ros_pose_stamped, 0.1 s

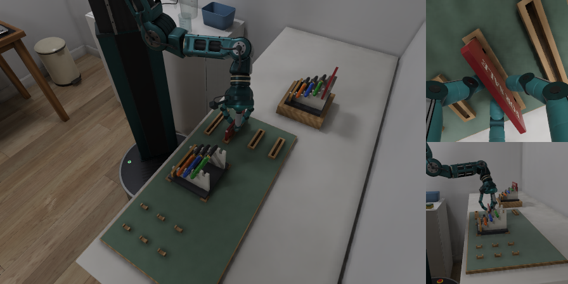R 376 277 895, -1 0 -100, -94 35 1, 26, tips 0 -23 152, 18 10 151, -18 10 151. Base. Camera 922 6 1526, -60 20 -77, 32 95 0
pose: {position: {x: 0.3759, y: 0.2774, z: 0.8949}, orientation: {x: 0.572, y: -0.820, z: -0.003, w: 0.003}}
gripper: {position: 0.0263}
thumb: {thumb_x: 0.0000, thumb_y: -0.0230, thumb_z: 0.1520}
index: {index_x: 0.0181, index_y: 0.0105, index_z: 0.1512}
middle: {middle_x: -0.0177, middle_y: 0.0102, middle_z: 0.1513}
base: {forward: 0.0000, left: 0.0000, turn_left: 0.000}

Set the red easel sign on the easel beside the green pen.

pose: {position: {x: 0.3762, y: 0.2776, z: 0.8947}, orientation: {x: 0.572, y: -0.820, z: -0.003, w: 0.003}}
gripper: {position: 0.0319}
thumb: {thumb_x: 0.0000, thumb_y: -0.0245, thumb_z: 0.1525}
index: {index_x: 0.0208, index_y: 0.0123, index_z: 0.1528}
middle: {middle_x: -0.0207, middle_y: 0.0122, middle_z: 0.1529}
